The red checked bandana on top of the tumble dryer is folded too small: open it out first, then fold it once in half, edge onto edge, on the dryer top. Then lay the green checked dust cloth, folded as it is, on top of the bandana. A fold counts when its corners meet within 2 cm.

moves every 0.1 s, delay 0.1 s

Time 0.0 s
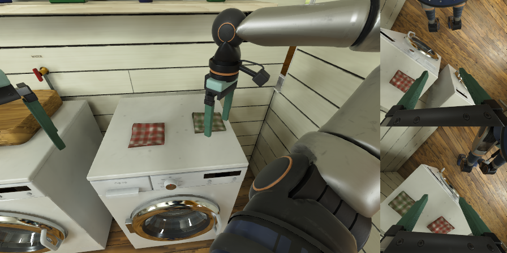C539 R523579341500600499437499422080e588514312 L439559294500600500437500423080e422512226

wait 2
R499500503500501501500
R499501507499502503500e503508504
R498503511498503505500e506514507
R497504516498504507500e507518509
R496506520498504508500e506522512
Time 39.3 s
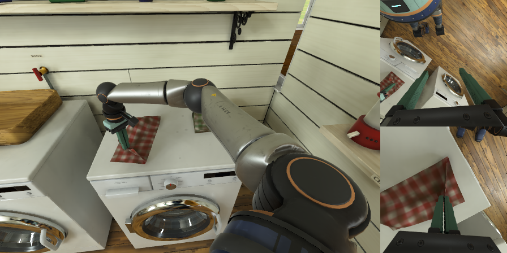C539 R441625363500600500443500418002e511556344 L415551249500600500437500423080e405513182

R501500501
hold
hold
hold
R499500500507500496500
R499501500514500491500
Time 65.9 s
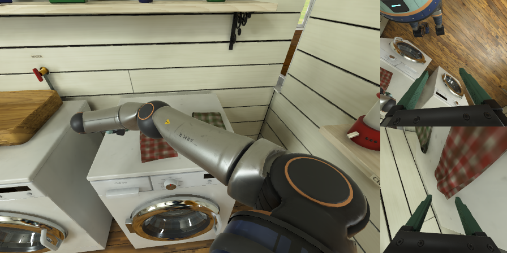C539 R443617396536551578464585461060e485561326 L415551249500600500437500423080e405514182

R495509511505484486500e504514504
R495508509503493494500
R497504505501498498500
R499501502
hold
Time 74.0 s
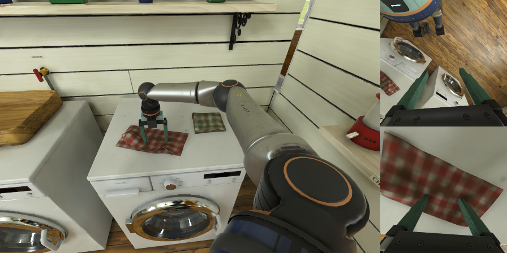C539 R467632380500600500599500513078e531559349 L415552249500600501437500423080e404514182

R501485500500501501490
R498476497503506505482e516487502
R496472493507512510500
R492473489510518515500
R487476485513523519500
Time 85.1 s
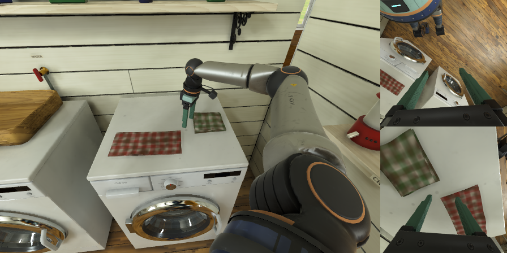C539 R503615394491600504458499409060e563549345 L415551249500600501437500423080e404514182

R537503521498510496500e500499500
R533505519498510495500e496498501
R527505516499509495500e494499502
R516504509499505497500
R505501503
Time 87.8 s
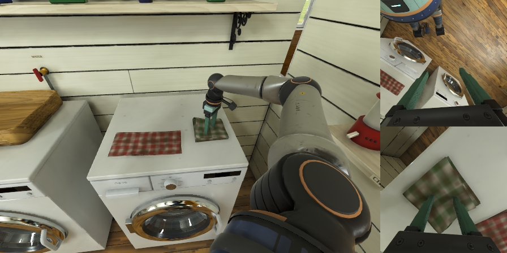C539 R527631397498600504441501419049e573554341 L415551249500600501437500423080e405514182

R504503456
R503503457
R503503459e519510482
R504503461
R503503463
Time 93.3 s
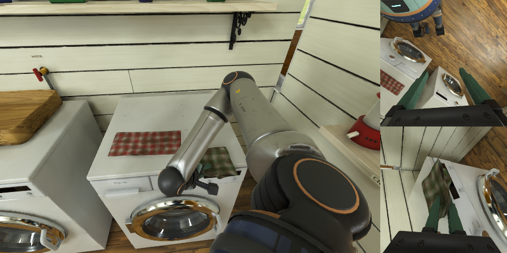C539 R520630343545563563463577448014e535553349 L415551249500600501437500423080e405514182

R499493500499500501494
R500483502499500501495
R500475504
R500481503
hold
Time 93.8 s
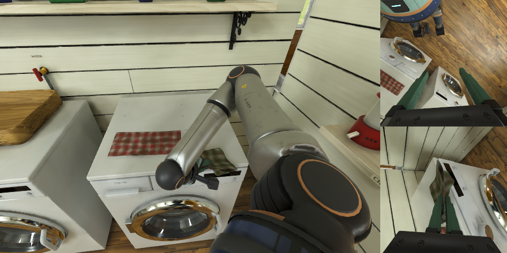C539 R519622344545564563463577448008e538549349 L415551249500600500437500423080e405514182

hold
hold
R500500500
R500503499
R501513498e491504500
R501521497
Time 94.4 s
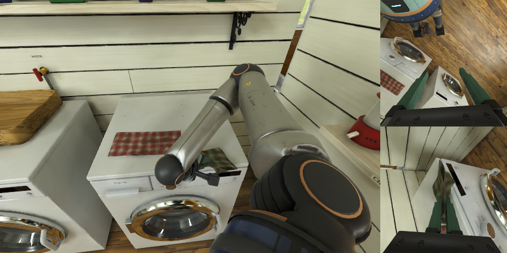C539 R520621344545564562463577448008e539549349 L415551249500600501437500423080e405514182

R500520498
R500515500500500500510
R501509500
R501507501499500500520
R500506500
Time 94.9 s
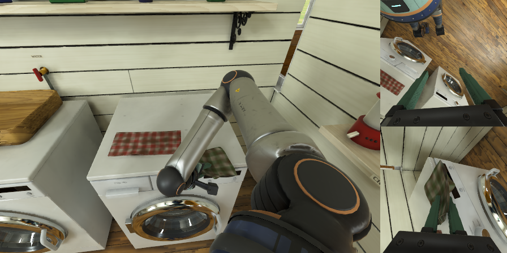C539 R520629343545563563463578449018e534553349 L415551249500600501437500423080e405514182

R499506498499500500519
R497507496
R495507494500500500519
R493506491
R492505489
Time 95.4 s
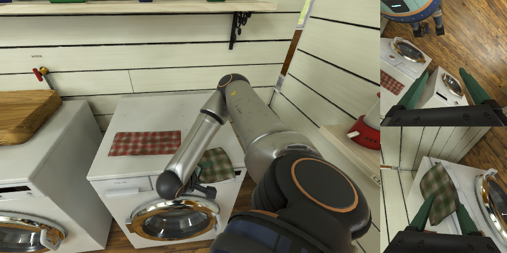C539 R519633342546564562463577448055e531555349 L415551249500600500437500423080e405514182

R491502488500502501500
R491500488500506500500
R490500489500511500500
R489500490500516500500
R487498493500518500500e487500497
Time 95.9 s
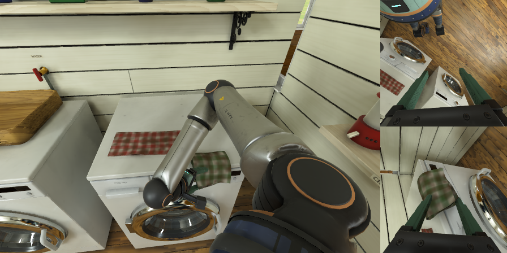C539 R514634335551564558459577452060e523559348 L415551249500600500437500423080e405514182

R487497497499518500500e487492497
R490497504499518500500e492489498
R493498509500518501500e500493500
R497499511500517501500e507497502
R500499509500515500500
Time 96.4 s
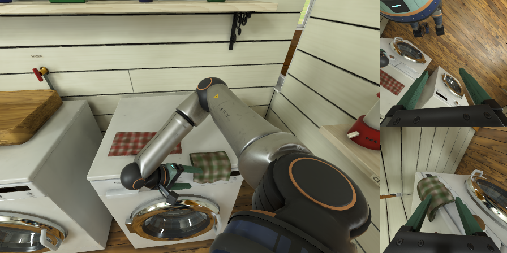C539 R508633335567564538445577468060e518556347 L415551249500600501437500423080e405514182

R500499505500509500500
hold
hold
hold
hold
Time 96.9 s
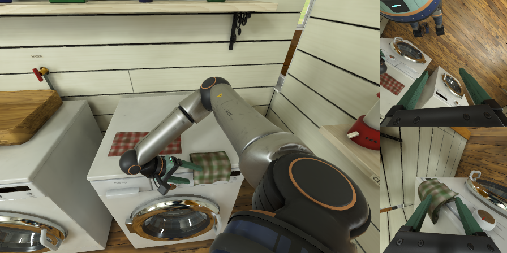C539 R508633338572564527440577477060e520556347 L415551249500600501437500423080e405514182

hold
hold
hold
hold
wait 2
R498486499
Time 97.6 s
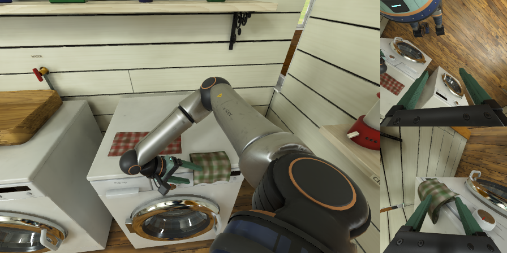C539 R508633338572564527440577477060e520556347 L415551249500600501437500423080e405514182

R497471498e502480500
R499464499e502471499
R502465502499500501490e509469499
R508473509496501511500e539474503
R515482515493503522500e573485504
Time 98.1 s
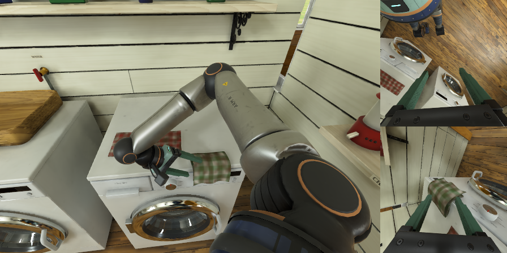C539 R508619338571565527440576476060e523546347 L415552249500600501437500423080e405514182

R520490519492504527500
R521496520492504528500
R521502519492504527500
R521507518492504527500
R519513515492504526500
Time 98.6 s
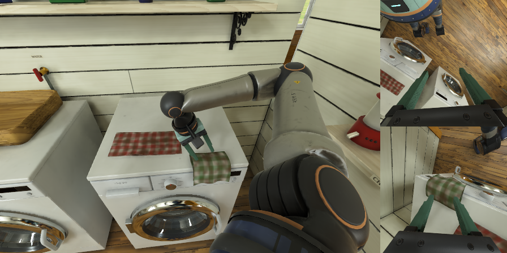C539 R518614347534593512411536473050e569549343 L415552249500600501437500423080e405514182

R516517513492503525500
R511520509495502516500
R506521505e510510489
R501520502
R500518501
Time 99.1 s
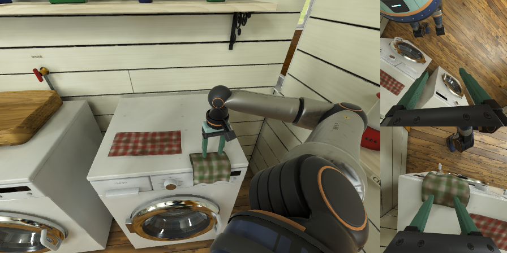C539 R525623353500600500403500475050e591563327 L415551249500600501437500423080e404514182

R501515500
R501512500
R500509499
R500506501
R500506506
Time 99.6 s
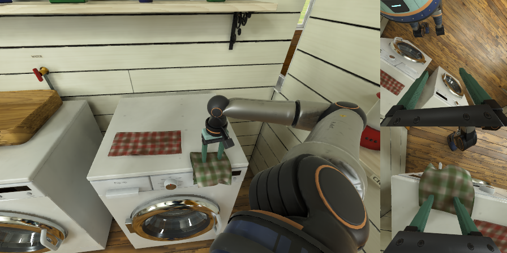C539 R525630354501600500403501475050e591563327 L415551249500600501437500423080e405514182

R500506512
R501506517
R501506519
R501506518
R501506516
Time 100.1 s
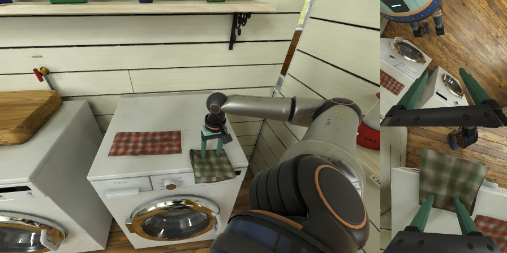C539 R524630360501600500403501475050e589561330 L415551249500600501437500423080e405514182

R501506514
R501506511
R501506507
hold
hold
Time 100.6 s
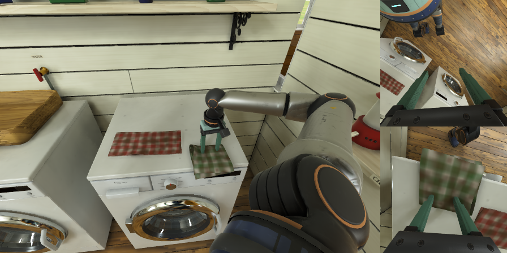C539 R524630366501600500403501475050e586560332 L415551249500600501437500423080e405514182

hold
hold
hold
hold
hold
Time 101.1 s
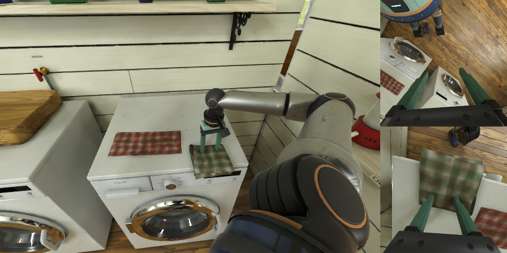C539 R524630366501600500403501475050e586560332 L415551249500600501437500423080e405514182

hold
hold
hold
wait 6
R500504510500498500500
R499503520500494500500
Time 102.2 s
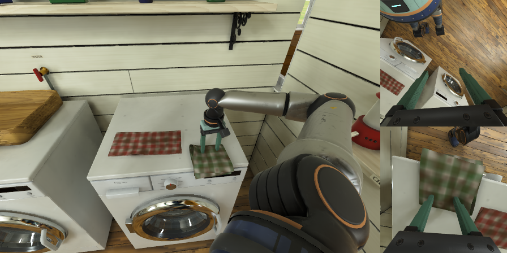C539 R524630366501600500403501475050e586560332 L415551249500600501437500423080e405514182

R499503524500491500500
R501503523500489500500
R502503520500488500500
R503503517500487500500
R502503511500486500500
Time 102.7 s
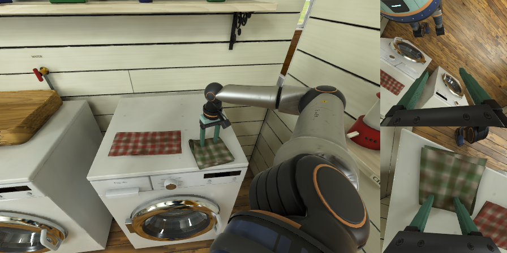C539 R524630376500600500409500459050e581557336 L415551249500600501437500423080e405514182

R502503505500486499500
R500503498500485499500
R499503492500484500500
R498503486500484500500
R497503482500485500500
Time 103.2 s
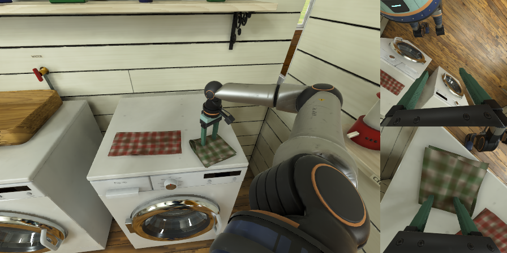C539 R524630378500600500423500436050e581556336 L415551249500600501437500423080e405514182

R496503480500487500500
R495503481499488499500
R495503484499490499500
R495503487499492500500
R498503492
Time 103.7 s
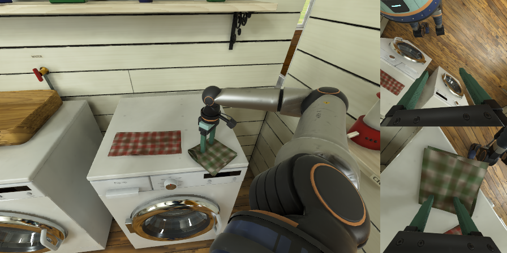C539 R521630369500600501440501420050e583557334 L415551249500600501437500423080e405514182

R500503496
hold
hold
R500490495499500499528
R499478491501500498500
R497474485506501495500
